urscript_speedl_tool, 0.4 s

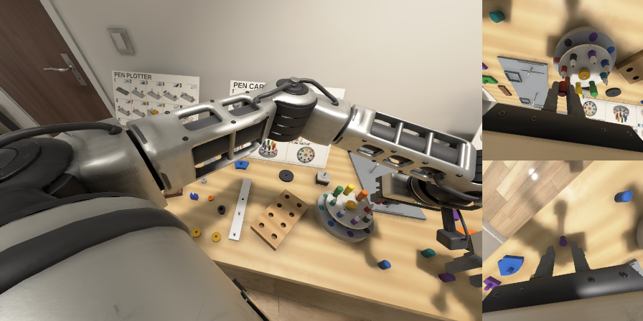R 500 435 74, 1 100 0, -80 0 60, 31. L 359 362 222, 12 91 39, -96 0 29, 16. Base. Head 40 45. Camera 1269, 0 71 71, 100 0 0

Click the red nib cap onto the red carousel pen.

speedl(in_tool([0.000, 0.000, 0.000, 0.00, 0.00, 0.00]), a=5) # right
rq_move(183) # right
speedl(in_tool([0.005, -0.003, 0.010, -0.01, 0.01, 0.01]), a=5) # left
rq_move(255) # left
set_base([0.000, 0.000, 0.000])
set_head([0.00, 0.00])
